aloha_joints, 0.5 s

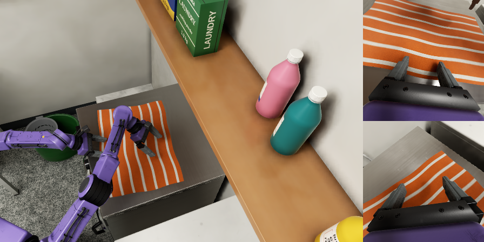R joints 121 15 39 50 61 113 61, 663 -365 84, 7 -67 -74, -99 -16 6, 94. L joints 80 15 105 89 -104 -62 -138, 584 -140 20, 49 -63 -61, -79 -62 0, 73. Torso joints 561. Camera 56 -666 1235, 55 17 -82, 39 -92 7
[1.391, 0.260, 1.828, 1.558, -1.814, -1.075, -2.412, 0.77, 2.114, 0.267, 0.680, 0.866, 1.058, 1.980, 1.062, 1.00, 0.561]

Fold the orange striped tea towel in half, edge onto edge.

[1.387, 0.253, 1.822, 1.545, -1.808, -1.077, -2.420, 0.77, 1.916, 0.389, 1.131, 0.869, 0.629, 1.733, 0.933, 1.00, 0.562]
